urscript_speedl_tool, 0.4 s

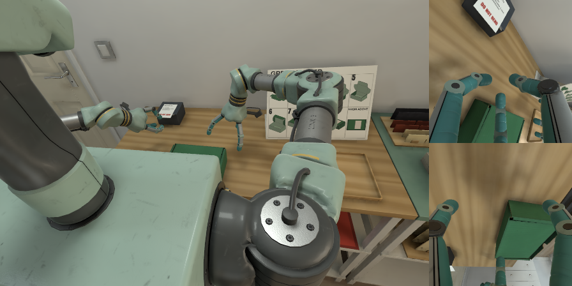R -7 580 655, -25 97 -3, -51 -16 -84, 141, tips 0 -79 147, 68 39 147, -68 39 146. L -302 549 730, 46 66 59, 30 -74 60, 32, tips 0 24 146, 21 -12 146, -21 -12 146. Base. Camera 1506, -8 69 72, 99 11 0

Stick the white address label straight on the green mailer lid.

speedl(in_tool([0.000, 0.000, 0.000, 0.00, 0.00, 0.00]), a=5) # right
rq_move(2) # right
set_thumb([0.000, 0.000, 0.000]) # right
set_index([0.000, 0.000, 0.000]) # right
set_middle([0.000, 0.000, 0.000]) # right
speedl(in_tool([0.134, -0.028, 0.105, -0.73, -0.24, 0.26]), a=5) # left
rq_move(203) # left
set_thumb([0.000, -0.005, -0.001]) # left
set_index([-0.004, 0.003, -0.001]) # left
set_middle([0.005, 0.003, -0.001]) # left
set_base([0.000, 0.000, 0.000])
